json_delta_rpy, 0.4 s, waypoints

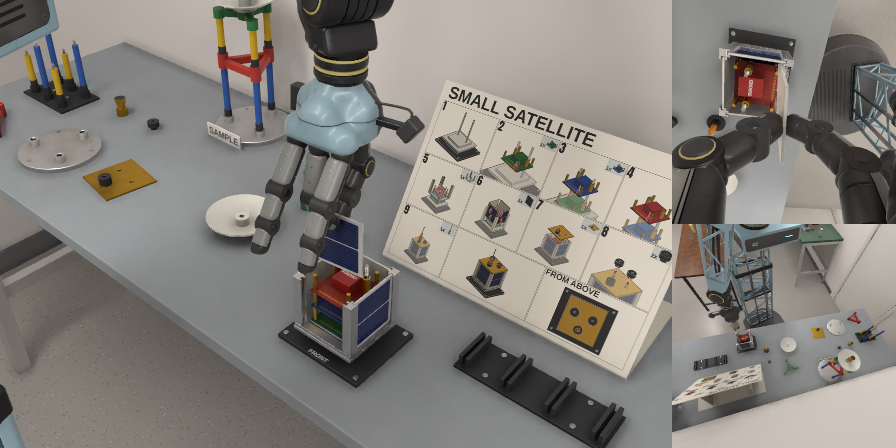R 354 -315 248, -6 1 -100, -98 18 6, 0, tips 0 -12 175, 30 98 175, 0 8 177, -30 107 171. Base. Camera -328 -623 774, 74 33 -59, 41 -91 0

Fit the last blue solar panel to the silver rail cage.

{"arm": {"position": {"x": -7.3, "y": 14.3, "z": -29.4}, "rotation": {"roll": 0.5, "pitch": 0.6, "yaw": -6.8}, "thumb": {"thumb_x": 0.0, "thumb_y": 16.1, "thumb_z": -8.5}, "index": {"index_x": 0.0, "index_y": -0.1, "index_z": 0.1}, "middle": {"middle_x": 0.0, "middle_y": -27.9, "middle_z": -14.9}, "ring": {"ring_x": 0.0, "ring_y": -0.1, "ring_z": 0.1}}, "base": {"forward": 0.1, "left": 0.0, "turn_left": 0.0}}
